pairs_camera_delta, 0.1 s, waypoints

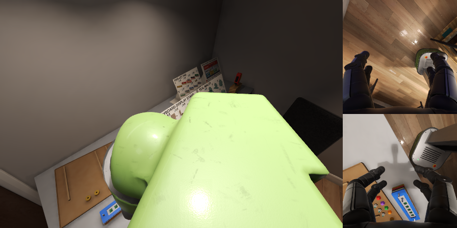R -56 327 679, 0 77 64, 29 61 -74, 63, tips 19 -40 147, 18 40 146, -18 40 146, -18 -40 146. L -470 855 -60, 0 77 64, 9 -64 77, 126, tips 18 74 147, 18 -74 147, -18 -74 147, -18 74 147. Base. Head -85 40. Camera 780, 0 -77 -64

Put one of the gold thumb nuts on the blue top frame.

R: position x=+0 y=+0 z=+0 rotation rx=-0.1 ry=+0.0 rz=+0.5 grip=+1 thumb thumb_x=+0 thumb_y=+0 thumb_z=+0 index index_x=+0 index_y=+1 index_z=+0 middle middle_x=+0 middle_y=+1 middle_z=+0 ring ring_x=+0 ring_y=-1 ring_z=+0 | L: position x=+1 y=-1 z=+0 rotation rx=-0.1 ry=-0.1 rz=+0.1 | base forward=-12 left=-5 turn_left=-14.2 | head pan=+0.3 tilt=+0.0
